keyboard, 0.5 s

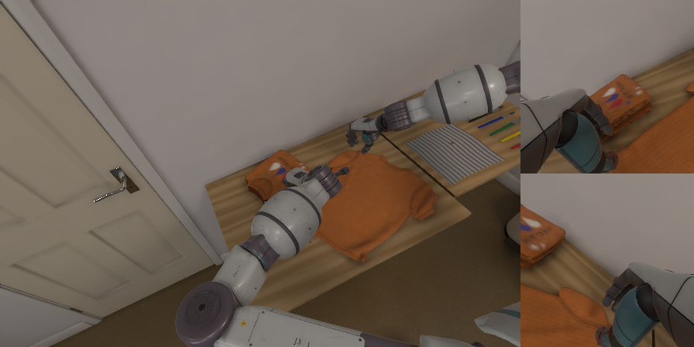R 276 833 778, -1 100 2, -51 -2 86, 37, tips 21 29 153, 30 87 154, 6 87 154. L 15 830 569, -4 100 5, 61 7 -79, 31, tips 21 -32 153, 30 -84 155, 6 -84 154. Base. Camera 1734, -13 77 63, 99 16 0

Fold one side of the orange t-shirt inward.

R> a48 f17 w27 i1 q7 L> a20 f18 s12 i1 q5 j1
